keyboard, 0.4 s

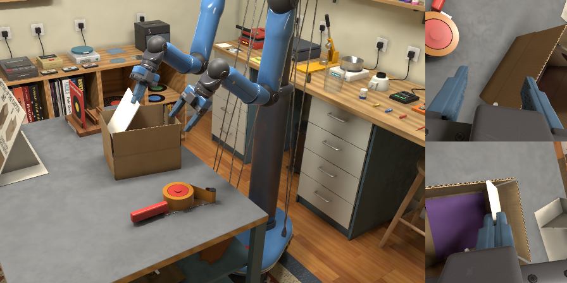R -264 642 1484, -32 79 -52, -79 -53 -32, 3. L -90 660 1360, -56 82 -11, -68 -38 63, 70. Base. Camera 931, 2 48 88, 100 -3 0

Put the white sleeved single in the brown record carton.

R> a16 f60 s6 i1 l3 x3
